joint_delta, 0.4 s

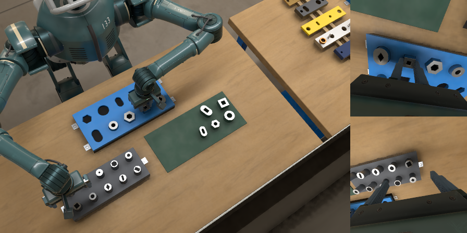R joints 106 43 -96 69 -81 98 -154, 556 -309 132, 0 0 -100, 1 -100 0, 110. L joints 102 29 -97 115 -81 85 -95, 373 67 53, 0 0 -100, 1 -100 0, 27. Torso joints 254. Base. Camera 882 -210 1253, -31 27 -91, 53 84 6

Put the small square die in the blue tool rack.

R500500500499500500500500 L496499497498495497498473 B500500500
